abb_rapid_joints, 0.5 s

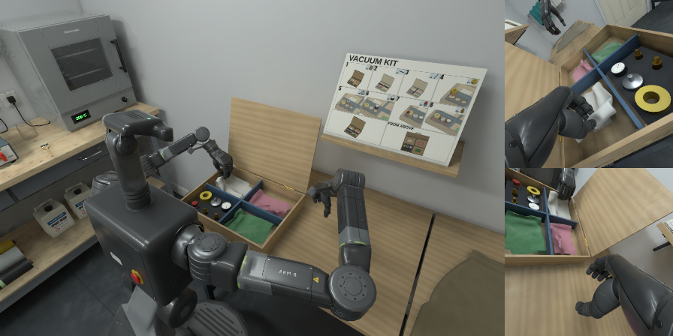R joints 87 74 -70 101 105 -69 -25, 470 -332 188, 0 0 -100, 64 77 0, 58, tips 15 10 125, 21 83 125, 4 83 125, -12 83 122, -28 86 110. L joints 62 39 -46 82 97 -85 -58, 515 177 79, 0 -6 -100, 0 100 -6, 0, tips 15 -39 124, 21 -55 125, 4 -52 127, -13 -48 122, -28 -49 110. Torso joints 247. Base. Camera -216 -576 903, 63 49 -60, 58 -81 -6
T_ROB_R: MoveAbsJ [87.2,74.4,-70.1,101.2,105.2,-68.9,-24.8], vmax, fine, tool0;
T_ROB_R: g_MoveTo 58.2;
T_ROB_R: Set_thumb [15.0,10.2,124.5];
T_ROB_R: Set_index [21.1,83.3,125.3];
T_ROB_R: Set_middle [3.7,83.5,125.0];
T_ROB_R: Set_ring [-12.2,83.5,121.7];
T_ROB_R: Set_little [-27.8,86.0,109.5];
T_ROB_L: MoveAbsJ [62.2,39.3,-46.3,81.6,96.5,-84.5,-58.4], vmax, fine, tool0;
T_ROB_L: g_MoveTo 0.0;
T_ROB_L: Set_thumb [15.1,-38.7,123.9];
T_ROB_L: Set_index [21.2,-55.1,124.9];
T_ROB_L: Set_middle [3.7,-52.2,126.8];
T_ROB_L: Set_ring [-13.0,-48.2,121.9];
T_ROB_L: Set_little [-27.9,-48.7,109.7];
Set_torso [246.8];
Set_base [0.0,0.0,0.0];

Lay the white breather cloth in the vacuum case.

T_ROB_R: Set_index [21.1,83.1,125.3];
T_ROB_R: Set_middle [3.7,83.6,125.0];
T_ROB_R: Set_ring [-12.2,83.7,121.7];
T_ROB_R: Set_little [-27.6,85.3,109.4];
T_ROB_L: MoveAbsJ [63.7,40.0,-49.3,81.0,95.5,-84.6,-58.6], vmax, fine, tool0;
T_ROB_L: Set_thumb [18.0,-65.2,111.6];
T_ROB_L: Set_index [20.1,-41.5,118.9];
T_ROB_L: Set_middle [5.0,-40.9,121.0];
T_ROB_L: Set_ring [-12.6,-48.0,122.1];
T_ROB_L: Set_little [-27.8,-48.6,109.7];
Set_base [0.0,-0.2,0.0];
